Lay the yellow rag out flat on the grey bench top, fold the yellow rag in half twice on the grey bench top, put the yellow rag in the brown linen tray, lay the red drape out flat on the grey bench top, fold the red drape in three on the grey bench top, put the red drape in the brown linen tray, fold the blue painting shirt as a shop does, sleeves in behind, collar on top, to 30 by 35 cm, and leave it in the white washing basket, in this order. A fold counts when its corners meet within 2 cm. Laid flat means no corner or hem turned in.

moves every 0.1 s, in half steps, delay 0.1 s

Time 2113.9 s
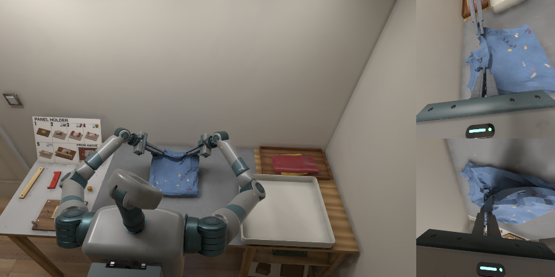C544 R475800526434572522496526403008e556771436 L434800526568571516496526403006e340770447

R496554543497500497500 L499552548497498503500
R497554545497500497500 L501552547497498503500
R498550544 L501550544497498503500
R499540534499502499500 L503540532
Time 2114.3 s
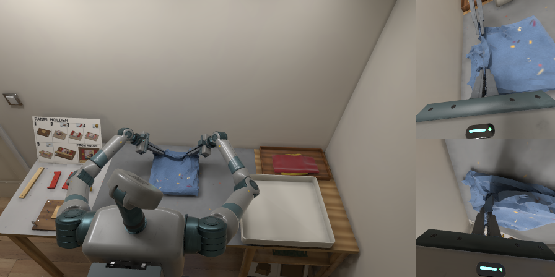C544 R475809533434573520496524403008e549771440 L434809535567572514495524403006e348770450

R501528523 L501526523
R501514511500502497500 L501512511
hold
hold
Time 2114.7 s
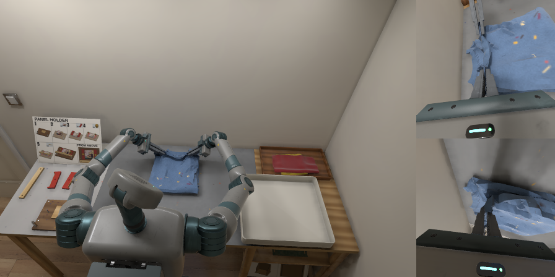C544 R475815538435573520496523403008e544770443 L434815539567573514496523403006e353770452

hold
hold
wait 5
R500500500 L500500500499500501500
R502502504 L500504506
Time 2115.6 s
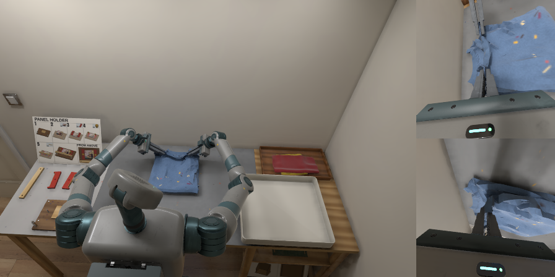C544 R475815538436574520495523403008e543770443 L434815540567573515496523403006e353770452

R502506510497500500500 L499510510497500503500
R504512514 L498516514496500502500
R502516515496500499500 L497520519496500502500
R504520517 L497522521497500503500
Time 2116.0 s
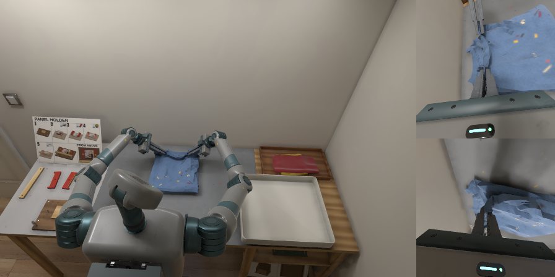C544 R475816540435574519496522402008e541769444 L434816541566574513496521402006e355769454

R502520515497500497500 L500520521497500503500
R502520515 L499522518
R502522513 L501524517497500503500
R499522510499500499500 L499526516
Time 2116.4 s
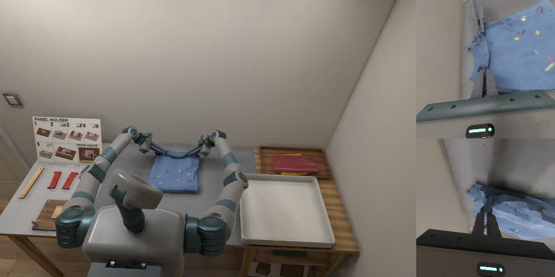C544 R476821543436575518496520402008e536767448 L434821545565575511495519402006e363766457

R499524513497502500500 L501524514497500500500
R499524513 L501524511497498500500
R499520510499500499500 L502520507
R500514506499500499500 L500516503
